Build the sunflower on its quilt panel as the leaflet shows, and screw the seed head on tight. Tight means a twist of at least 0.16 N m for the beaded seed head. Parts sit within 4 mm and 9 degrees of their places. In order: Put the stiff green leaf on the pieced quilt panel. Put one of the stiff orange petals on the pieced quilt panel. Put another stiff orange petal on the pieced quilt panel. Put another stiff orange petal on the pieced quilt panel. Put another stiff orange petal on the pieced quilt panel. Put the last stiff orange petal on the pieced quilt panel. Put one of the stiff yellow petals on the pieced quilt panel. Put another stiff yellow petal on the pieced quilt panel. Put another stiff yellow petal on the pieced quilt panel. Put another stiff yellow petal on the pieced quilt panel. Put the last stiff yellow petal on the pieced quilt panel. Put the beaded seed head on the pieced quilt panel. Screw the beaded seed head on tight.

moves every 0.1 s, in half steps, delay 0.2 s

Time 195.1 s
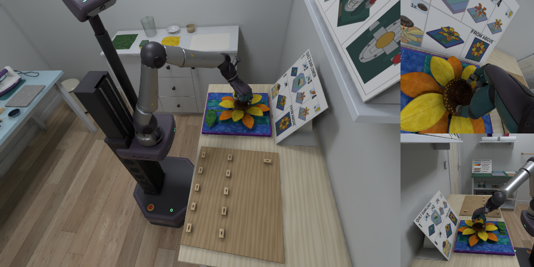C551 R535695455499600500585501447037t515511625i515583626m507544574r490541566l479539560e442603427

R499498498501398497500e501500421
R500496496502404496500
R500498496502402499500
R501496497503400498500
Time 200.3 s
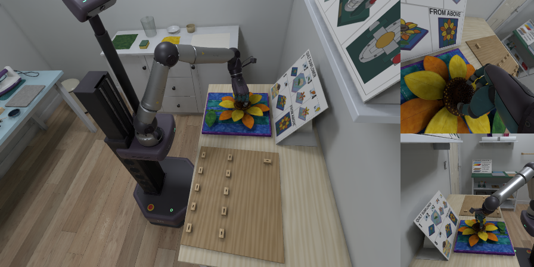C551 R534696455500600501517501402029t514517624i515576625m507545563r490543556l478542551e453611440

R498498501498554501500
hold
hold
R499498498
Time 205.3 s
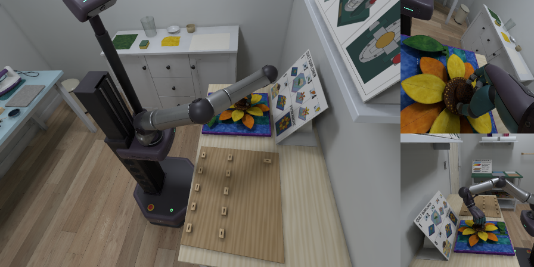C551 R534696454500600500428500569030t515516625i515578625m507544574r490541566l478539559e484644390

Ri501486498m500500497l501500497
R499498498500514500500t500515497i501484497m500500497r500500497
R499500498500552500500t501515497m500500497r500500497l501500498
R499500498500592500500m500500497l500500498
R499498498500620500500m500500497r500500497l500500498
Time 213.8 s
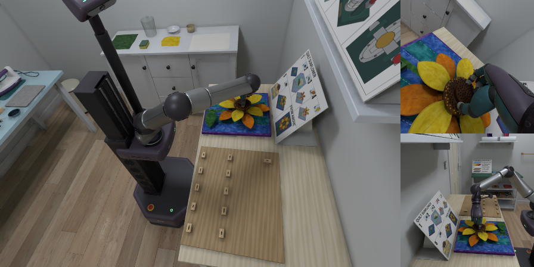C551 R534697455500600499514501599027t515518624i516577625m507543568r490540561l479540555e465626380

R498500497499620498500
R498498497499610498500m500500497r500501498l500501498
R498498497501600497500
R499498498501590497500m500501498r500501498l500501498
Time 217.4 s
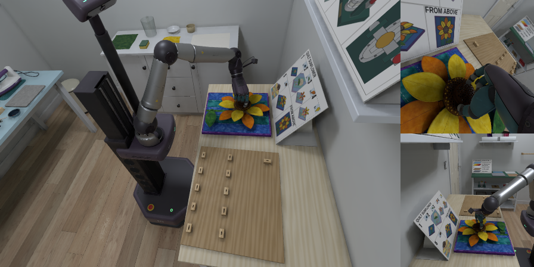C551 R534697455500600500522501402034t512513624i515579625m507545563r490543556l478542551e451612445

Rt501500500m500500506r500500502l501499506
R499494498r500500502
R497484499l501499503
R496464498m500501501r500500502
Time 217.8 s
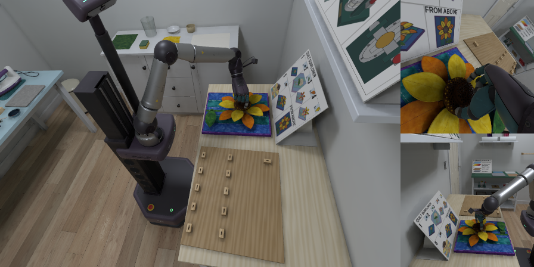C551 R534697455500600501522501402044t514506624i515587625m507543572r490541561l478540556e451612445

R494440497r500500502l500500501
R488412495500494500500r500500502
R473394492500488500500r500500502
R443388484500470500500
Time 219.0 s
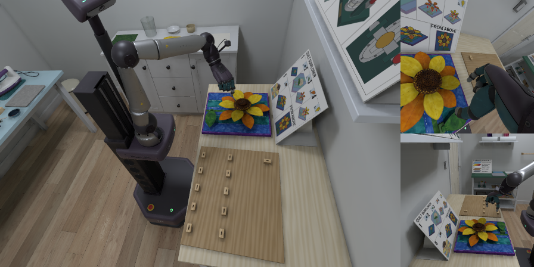C551 R511669448500600501560501420044t515507625i515587625m507544574r490541565l478539559e419597423

hold
hold
hold
R498498497
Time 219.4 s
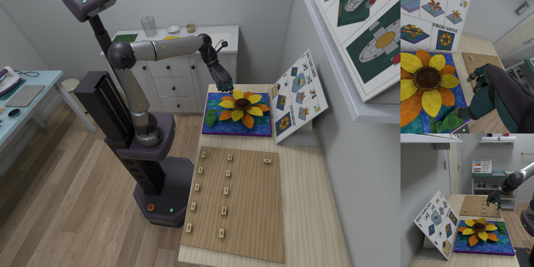C551 R510669447500600501562501421044t515507625i515587625m507544574r490541565l478539559e417597422

hold
hold
hold
hold
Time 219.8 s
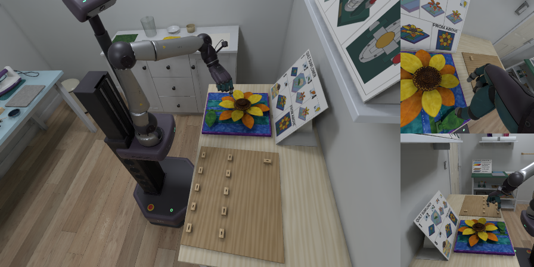C551 R510669447500600501562501421044t515507625i515587625m507544574r490541565l478539559e417597422

hold
hold
hold
hold
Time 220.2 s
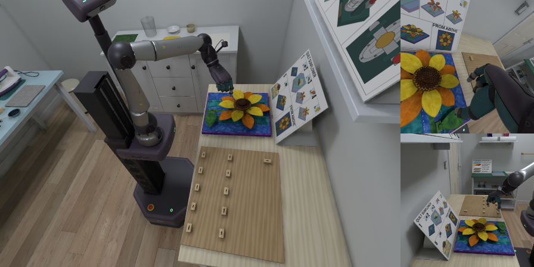C551 R510669447500600501562501421044t515507625i515587625m507544574r490541565l478539559e417597422

done
